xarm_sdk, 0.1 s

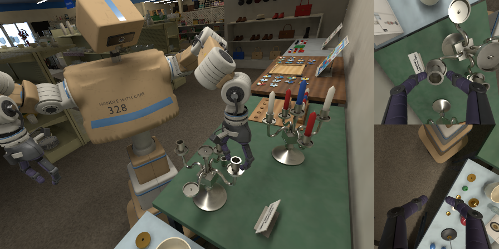R 288 -326 261, 0 0 -100, 62 78 1, 36, tips 0 -27 146, 0 26 146. L 513 198 232, 0 0 -100, -99 -15 0, 39, tips 0 28 146, 0 -28 147. Base. Camera 833 -77 637, -78 33 -53, 45 88 -12
right.set_servo_cartesian([288.0, -326.5, 261.5, 179.7, 0.1, 141.4])
right.set_gripper_position(244)
right.move_thumb(0.0, -26.9, 145.7)
right.move_index(0.0, 26.0, 146.2)
left.set_servo_cartesian([512.5, 198.3, 231.9, -179.9, 0.2, -81.3])
left.set_gripper_position(263)
left.move_thumb(0.0, 27.9, 146.0)
left.move_index(0.0, -27.7, 146.6)
base.move(0.0, 0.0, 0.0)

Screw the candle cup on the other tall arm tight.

right.set_servo_cartesian([288.0, -326.3, 261.2, 179.7, 0.0, 141.4])
right.move_index(0.0, 26.5, 146.1)
left.set_servo_cartesian([513.8, 198.7, 230.2, -179.9, 0.2, -81.4])
left.set_gripper_position(223)
left.move_thumb(0.0, 26.9, 146.0)
left.move_index(0.0, -26.7, 146.6)
